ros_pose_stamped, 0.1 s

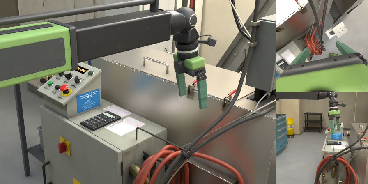R 674 573 1219, 16 2 -99, 42 -91 5, 110. Camera 502 -503 1687, 0 92 -39, 100 1 1
pose: {position: {x: 0.6741, y: 0.5729, z: 1.2188}, orientation: {x: 0.973, y: 0.217, z: 0.083, w: 0.006}}
gripper: {position: 0.1100}

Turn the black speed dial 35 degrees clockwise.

pose: {position: {x: 0.5893, y: 0.7115, z: 1.2244}, orientation: {x: 0.929, y: 0.344, z: 0.134, w: -0.005}}
